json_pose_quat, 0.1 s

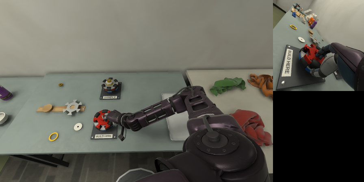R 438 -61 74, 28 20 -94, 83 45 34, 39, tips 13 14 105, 20 64 106, 5 67 105, -8 34 52, -18 33 48. Base. Head -31 50. Camera 117 -42 690, 55 -33 -77, -51 -86 0
{"arm": {"position": [0.438, -0.061, 0.074], "rotation": [0.072, 0.500, 0.848, 0.159], "gripper": 0.039, "thumb": [0.013, 0.014, 0.105], "index": [0.020, 0.064, 0.106], "middle": [0.005, 0.067, 0.105], "ring": [-0.008, 0.034, 0.052], "little": [-0.018, 0.033, 0.048]}, "base": [0.000, 0.000, 0.000], "head": [-0.537, 0.874]}

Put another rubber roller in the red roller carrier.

{"arm": {"position": [0.439, -0.070, 0.090], "rotation": [0.072, 0.504, 0.846, 0.155], "gripper": 0.036, "middle": [0.005, 0.064, 0.105], "ring": [-0.008, 0.034, 0.055], "little": [-0.017, 0.033, 0.049]}}
